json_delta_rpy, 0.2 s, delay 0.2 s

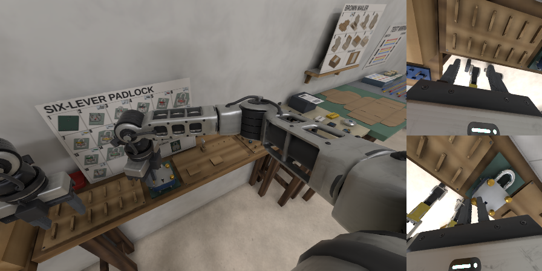R 442 -7 71, -1 0 -100, 83 -56 -1, 14. L 412 207 92, 0 0 -100, 6 -100 0, 61. Base. Camera 117 -36 489, 70 -32 -64, -42 -91 0

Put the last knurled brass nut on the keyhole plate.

{"right": {"position": {"x": -0.5, "y": 0.8, "z": -5.0}, "rotation": {"roll": -0.2, "pitch": -0.4, "yaw": -2.0}, "grip": 0.00}}
